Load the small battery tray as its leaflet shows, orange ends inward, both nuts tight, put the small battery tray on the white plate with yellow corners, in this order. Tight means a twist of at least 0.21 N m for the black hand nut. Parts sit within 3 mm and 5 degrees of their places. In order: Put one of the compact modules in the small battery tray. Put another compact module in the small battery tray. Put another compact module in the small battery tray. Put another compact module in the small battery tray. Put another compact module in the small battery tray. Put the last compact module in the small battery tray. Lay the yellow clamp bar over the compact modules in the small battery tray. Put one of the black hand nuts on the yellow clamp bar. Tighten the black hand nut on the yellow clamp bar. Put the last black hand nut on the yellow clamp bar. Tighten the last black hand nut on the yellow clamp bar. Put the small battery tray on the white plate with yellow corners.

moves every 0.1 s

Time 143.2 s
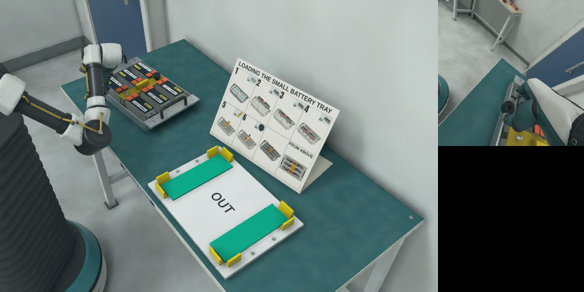C544 R392749592500600500436500577014t516527624i515566625m507545563r490542556l478541551e401730502

R530493508500484500500t501519495i503481494r500501499l500501500
R530495507500485500500t501521494i503479493
R528496507500485500500
R522497505500488500500
R515497504500491500500
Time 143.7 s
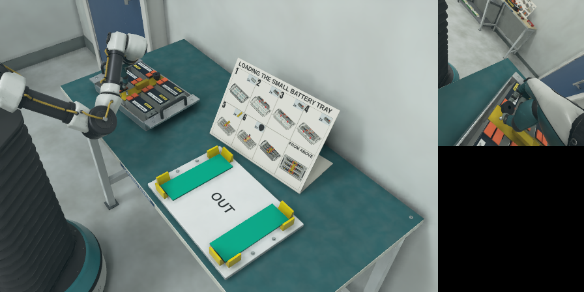C544 R406747596499600500419499558014t516526624i515566625m507545563r490543556l478542551e403725514

R510498502500494499500
R506498501t500520494i503480494
R502498500500498499500
R500498500
Rt501519495i503481494
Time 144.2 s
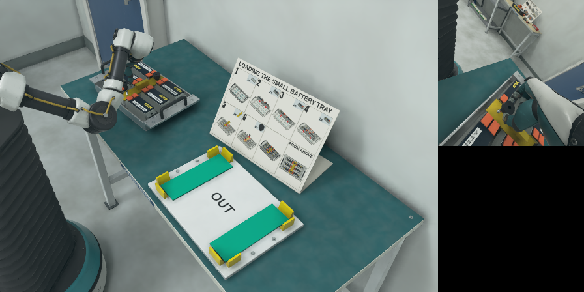C544 R410747597500600500415500553014t515526624i515566625m507545563r490543556l478542551e403724518

Rt501518495i503482494
Rt501517495
Ri503483495
Rt501516496
Rt501517495
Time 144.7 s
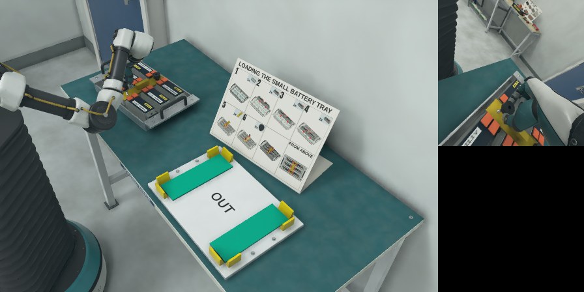C544 R410747597500600500415500553014t515526624i515566625m507545563r490543556l478542551e402724518

hold
hold
R499498498
Rt501518495i502482494
hold
hold
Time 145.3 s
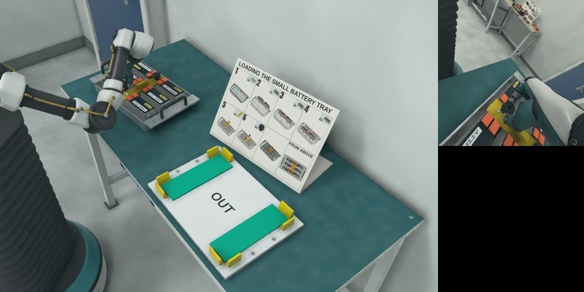C544 R410747597500600500415500553014t515526624i515566625m507545563r490543556l478542551e403724518

R498498499501500501500
R498499498501500502500
R499501497501500502500
R500503498
R499504499
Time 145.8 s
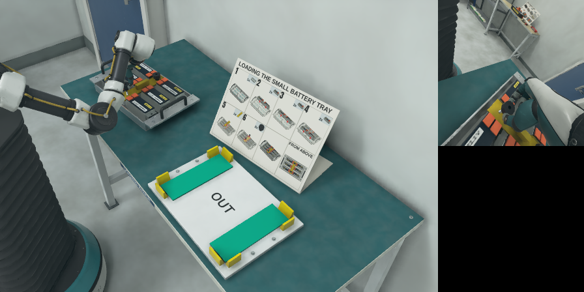C544 R410748596498600501415497553014t515526624i515566625m507545563r490543556l478542551e403724516

R499504499
R499504499
R499504499
R498504499
R498504499
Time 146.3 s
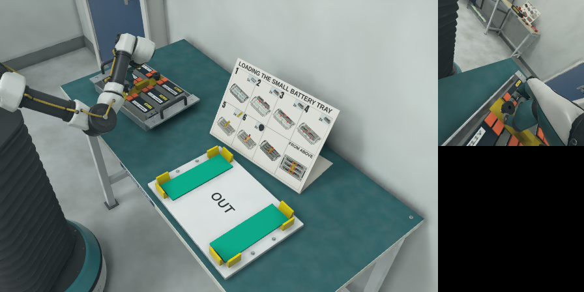C544 R410751596498600501415497553014t515526624i515565625m507545563r490543556l478542551e403725515

R499498499
hold
hold
hold
hold
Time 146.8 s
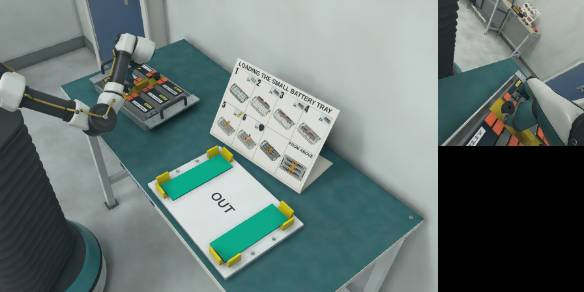C544 R410751596498600501415497553014t515526624i515565625m507545563r490543556l478542551e403725515

hold
hold
R499498500t501519495i503481494
R499497500
R498496501501499500500
R498496501501497500500i503482494
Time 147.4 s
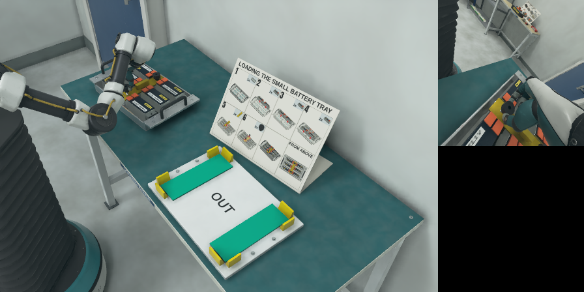C544 R410751596498600501415497553014t515526624i515565625m507545563r490543556l478542551e403725516

R498498501501498500500
R498500500501501500500
R498502500500503500500
R499503499
R499504499
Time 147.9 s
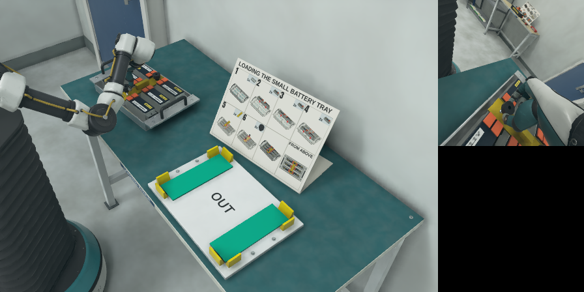C544 R409751597497600502415497553014t515526624i515565625m507545563r490543556l478542551e402725516

R499504500
R498504500
R498503499
hold
R499498500
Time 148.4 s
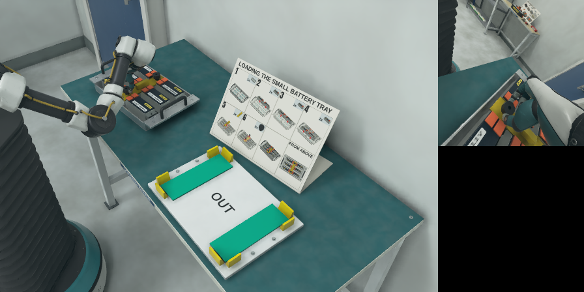C544 R409754596498600502415497553014t515526624i515565625m507545563r490543556l478542551e402726515

hold
hold
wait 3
R499498499t500515496i502487496
R500498499500500499500t500505499i501495499
R501498498t500499500i500501500
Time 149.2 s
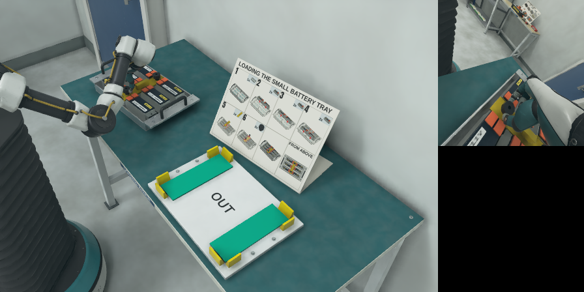C544 R410754596498600502415497553015t515525624i515566625m507545563r490543556l478542551e402726515

R502497498499500498500t500496500i500503500
R504496496498500497500t500495500i500504500
R506496495497500496500t500485500i500515500m500499505r500500503l500498504
R508495494497500495500t500475500i501529499m500499506r500499504l500499503
R509495493497500494500t500469499i502539494m499500506r500498507l501498505
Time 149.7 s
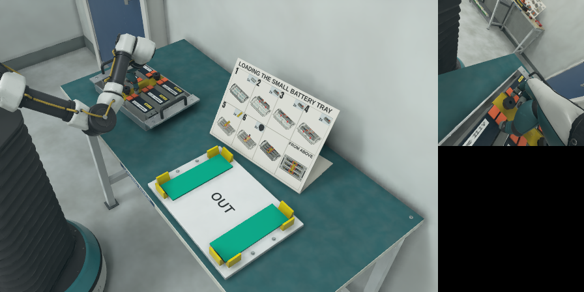C544 R413753594504600498415505553050t515504625i515594626m507544568r490542559l478541554e402725516

R508496493497500494500i501523496m499500506r500499504l500500503
R508498493496500495500i500505499m500500505r500501503l500500503
R507499494496500495500i499496502r500500502l500500502
R507499495497500495500m500500502r500500502
R509499500i500498501l501500501
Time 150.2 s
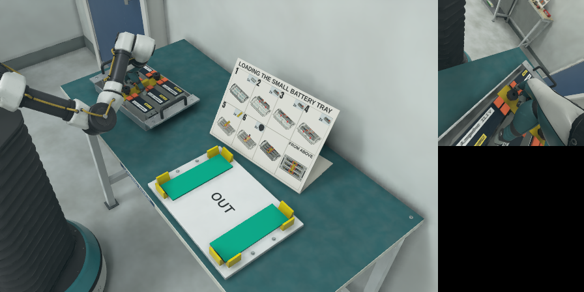C544 R418753591513599492416515552073t515488623i516608623m506544574r490541564l478540558e402725517

R513498504r500499501l501500501
R516499502r500499501
R518499497i498493502r500499501l500499501
R515499489i499491503
R510499482i501490504
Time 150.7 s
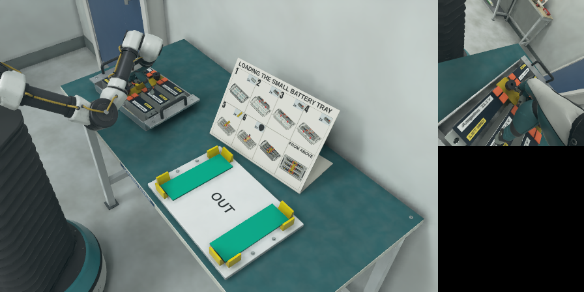C544 R425753591513599492416515553070t515488623i512603624m506544574r490540566l478539559e404722519

R501499479i503495502
R492498482i504501500
R485498488i501504499
R482498495i500505498
R482498503i500506498
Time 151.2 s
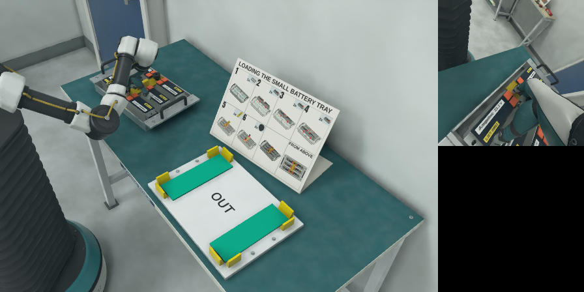C544 R421753584514599492416516552068t515488623i516598626m506544574r490540566l478539559e407721508

R484498510i500509497
R489498516i499512496
R496498519i497512495
R504498518i497509496
R511499514i496504498
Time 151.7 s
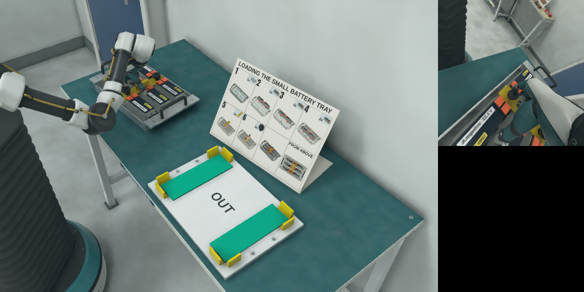C544 R418753592513599492416515552075t515488623i517611622m506544574r490540566l478539559e402725517

R517499506i495501499
R518499498i496498500
R514498490i498496502
R509498485i500493503
R502498482i503491504
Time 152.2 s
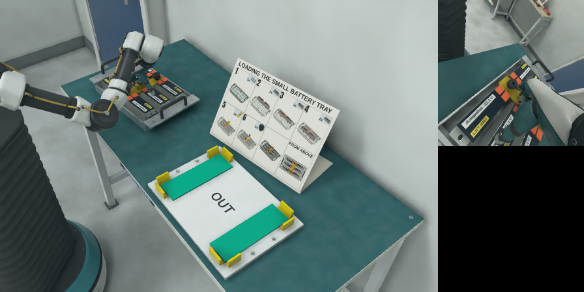C544 R426753590513599493417515553073t515488623i510609622m506544574r490540566l478539559e404722517

R494498481i504492504
R485499484i504497502
R481498490i505503500
R481498500i504505499
R483498508i503508498
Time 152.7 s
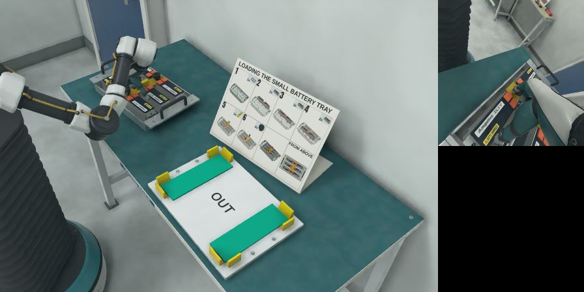C544 R420753585513599492416516552069t515488623i518600626m506544574r490540566l478539559e407721508

R487499515i501507498
R494498518i499508497
R502498518i497507497
R510498515
R516498508i495501499
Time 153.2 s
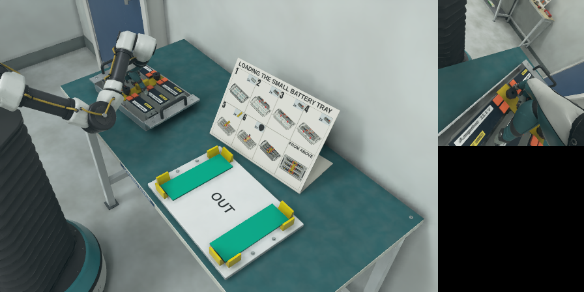C544 R419753593513599492416515552074t515488623i519611622m506544574r490540566l478539559e402725519

R518499500
R517499491i496496501
R513499485i498494502
R505499481i501493503
R497499481
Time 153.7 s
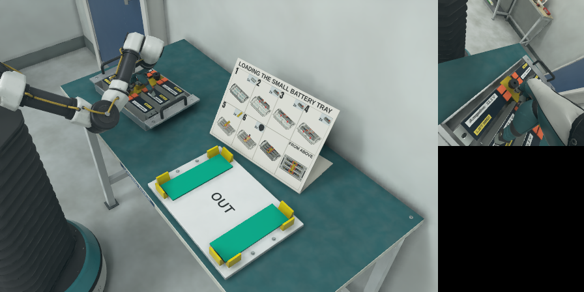C544 R426753588513599492417515553070t515488623i511602624m506544574r490540566l478539559e405722515

R494498486i504501500
Ri504504499
Ri503505499
hold
hold
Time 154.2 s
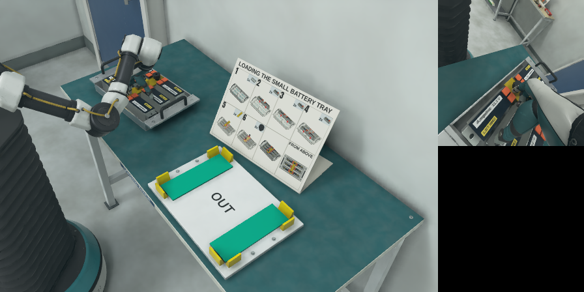C544 R425753586513599492416515552070t515488623i516601625m506544574r490540566l478539559e407721511

R493499497i500506498
R485498496i499507497
R481498499i499508497
R481498506i499511496
R485498513i499513495
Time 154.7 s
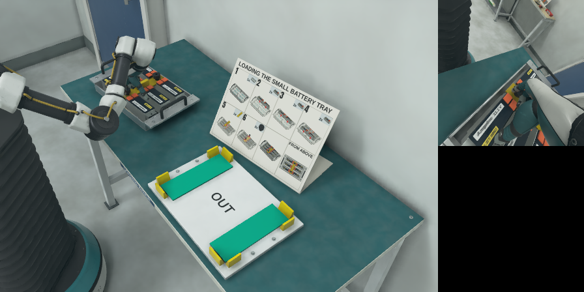C544 R419753585513599492416516552071t515488623i517604625m506544574r490540566l478539559e406722509

R492498518i497512495
R501498518
R508498515i497503498
R513498509i499496501
R516498501i500494502
